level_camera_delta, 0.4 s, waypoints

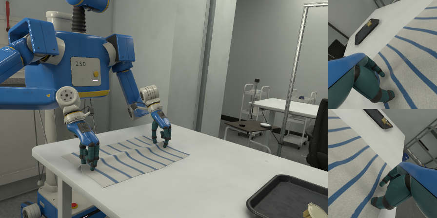R -214 354 742, 0 100 0, 73 -1 -68, 22, tips 15 19 125, 15 70 126, 6 43 74. L 15 354 996, 0 100 -1, -73 1 68, 28, tips 15 -15 124, 15 -72 126, 6 -43 74. Camera 1120, 2 20 98, 100 -8 0

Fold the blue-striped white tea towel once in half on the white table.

R500504500500500501487t500507499i501490500m500500501 L500504500502500500497t500500500i500509500m500500500
